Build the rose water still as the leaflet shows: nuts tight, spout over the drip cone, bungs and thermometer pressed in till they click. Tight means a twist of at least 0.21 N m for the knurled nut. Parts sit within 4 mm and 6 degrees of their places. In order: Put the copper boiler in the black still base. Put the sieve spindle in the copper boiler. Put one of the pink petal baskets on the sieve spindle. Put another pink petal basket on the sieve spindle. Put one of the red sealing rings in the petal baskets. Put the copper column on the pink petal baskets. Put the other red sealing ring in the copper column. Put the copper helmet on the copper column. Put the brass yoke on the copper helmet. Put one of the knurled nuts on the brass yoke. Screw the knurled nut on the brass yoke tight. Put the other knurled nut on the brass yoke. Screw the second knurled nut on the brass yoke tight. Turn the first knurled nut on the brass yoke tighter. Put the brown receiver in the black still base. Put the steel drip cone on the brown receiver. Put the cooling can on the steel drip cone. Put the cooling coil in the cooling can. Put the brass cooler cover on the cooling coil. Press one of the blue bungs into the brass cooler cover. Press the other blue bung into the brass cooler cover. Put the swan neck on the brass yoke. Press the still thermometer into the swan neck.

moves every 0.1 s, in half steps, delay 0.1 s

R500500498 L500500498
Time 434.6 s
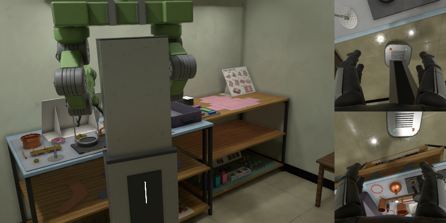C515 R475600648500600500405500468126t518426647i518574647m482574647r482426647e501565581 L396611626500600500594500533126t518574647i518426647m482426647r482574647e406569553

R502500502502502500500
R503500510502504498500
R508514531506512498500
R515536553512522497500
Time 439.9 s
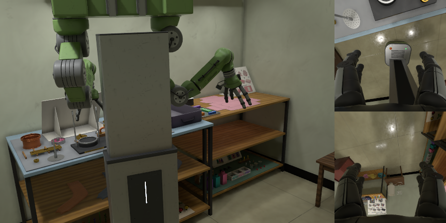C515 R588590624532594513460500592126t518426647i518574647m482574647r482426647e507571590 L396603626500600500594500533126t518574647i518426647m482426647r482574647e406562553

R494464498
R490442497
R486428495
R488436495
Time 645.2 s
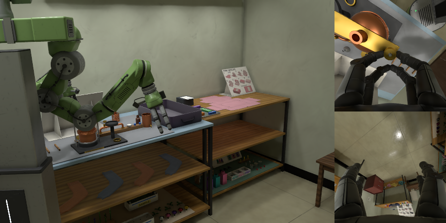C515 R492595556534594503492500600126t518426647i518574647m482574647r482426647e411584550 L353607670500600499444500417020t518517646i518481646m482495646r482506646e323565602

L515500509500620500500
L516500505500620500500
L516500501502618500500
L516500499502616498500
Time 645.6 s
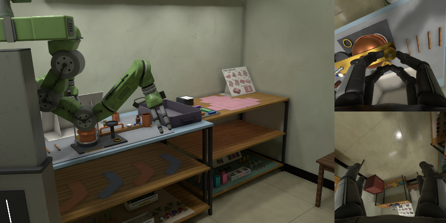C515 R492595556534594503492500600126t518426647i518574647m482574647r482426647e411584550 L357607672500600498401499487020t518517646i518481646m482495646r482506646e325558604

L516500495500618498500
L517500491500618500500e510498499
L515500489502618500500e510510497
L511500485502618500500e507510490
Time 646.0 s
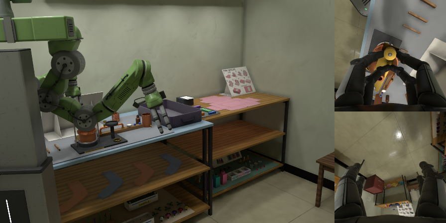C515 R492595556534594503492500600126t518426647i518574647m482574647r482426647e411584550 L360607671499600499424500565020t518517646i518481646m482495646r482506646e327555604

L509500483500618500500e503506488
L503498482500618500500e499502486
L497498482500618500500e495504484
Re500502500 L493498480500618500500e493502482
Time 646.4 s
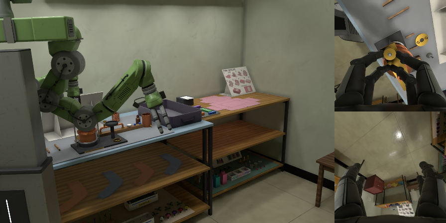C515 R492595556534594503492500600126t518426647i518574647m482574647r482426647e411584550 L362607668499600500498500600020t519517646i518480646m482495646r482506646e328557601

L489498479500618500500t500490497i500518494e491508481
Re502502500 L487498481500618500500e489506481
L485498483500618500500
L483498487500618500500e489504487
